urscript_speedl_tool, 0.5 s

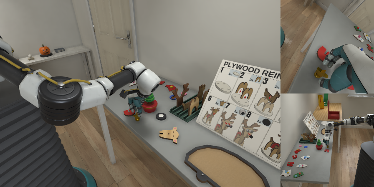R -55 466 643, 0 100 0, -50 0 86, 32, tips 15 23 125, 24 70 125, 6 70 126, -10 40 66, -21 39 59. Base. Camera 1297, -4 50 87, 100 8 0

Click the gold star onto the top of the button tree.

speedl(in_tool([0.001, 0.000, 0.027, 0.00, 0.00, 0.00]), a=5)
rq_move(170)
set_thumb([0.000, 0.000, 0.000])
set_index([0.000, 0.000, 0.000])
set_middle([0.000, 0.000, 0.000])
set_ring([0.000, 0.000, 0.000])
set_little([0.000, 0.000, 0.000])
set_base([0.000, 0.000, 0.000])
